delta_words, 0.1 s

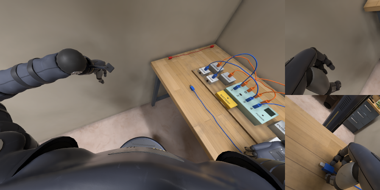R 469 523 -17, 0 100 1, -93 0 -37, 12, tips 14 29 124, 15 67 125, 7 45 63, -11 43 56, -22 42 51. L -203 400 340, -9 100 1, -8 0 -100, 17, tips 15 -25 125, 15 -69 126, 7 -44 74, -10 -40 66, -21 -39 59. Base. Camera 1297, 0 86 51, 100 0 0

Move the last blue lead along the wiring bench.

R left 1 up 7 away 2 tipaway 0 open 1t500498500i500501500m500500501r500499501l501500500 L right 0 close 1t500500500i500500500m500500500l500500500 B500500500
